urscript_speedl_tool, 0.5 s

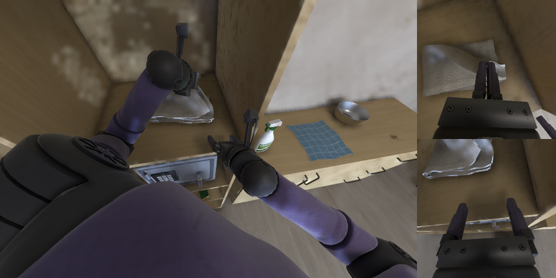R 40 338 234, -30 48 83, 95 25 19, 61. L -48 249 382, 17 63 76, 96 5 -27, 2. Head 35 55. Camera 1624, 0 82 57, 100 0 0

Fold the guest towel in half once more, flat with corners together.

speedl(in_tool([0.080, -0.044, 0.127, 0.06, 0.26, 0.19]), a=5) # right
rq_move(25) # right
speedl(in_tool([0.000, 0.000, 0.000, 0.00, 0.00, 0.00]), a=5) # left
rq_move(255) # left
set_head([0.00, 0.00])
